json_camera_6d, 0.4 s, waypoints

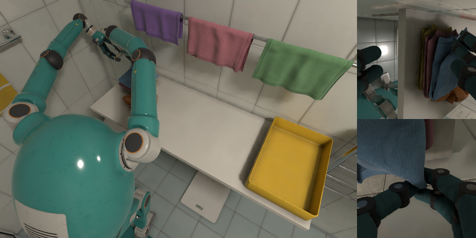R -239 -329 1156, 27 28 92, -77 -51 38, 0, tips 0 -4 143, 12 6 146, -12 3 144. L -364 -382 1180, 67 60 44, 61 -11 -78, 76, tips 0 47 146, 12 -46 147, -12 -46 147. Base. Camera 1667, -2 -61 -79
{"right": {"position": [-0.239, -0.329, 1.156], "rotation": [-0.580, 0.810, -0.081, -0.770, -0.513, 0.380], "gripper": 0.000, "thumb": [0.000, -0.004, 0.143], "index": [0.012, 0.006, 0.146], "middle": [-0.012, 0.003, 0.144]}, "left": {"position": [-0.364, -0.382, 1.180], "rotation": [0.419, -0.795, 0.439, 0.612, -0.110, -0.783], "gripper": 0.076, "thumb": [0.000, 0.047, 0.146], "index": [0.012, -0.046, 0.147], "middle": [-0.012, -0.046, 0.147]}, "base": [0.000, 0.000, 0.000]}

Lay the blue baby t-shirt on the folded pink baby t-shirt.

{"right": {"position": [-0.243, -0.326, 1.173], "rotation": [-0.555, 0.827, -0.090, -0.767, -0.466, 0.441], "gripper": 0.000, "thumb": [0.000, 0.004, 0.139], "index": [0.012, -0.003, 0.142], "middle": [-0.012, -0.001, 0.142]}, "left": {"position": [-0.364, -0.382, 1.181], "rotation": [0.418, -0.795, 0.439, 0.613, -0.110, -0.783], "gripper": 0.076, "thumb": [0.000, 0.047, 0.146], "index": [0.012, -0.046, 0.147], "middle": [-0.012, -0.046, 0.147]}, "base": [0.000, 0.000, 0.000]}
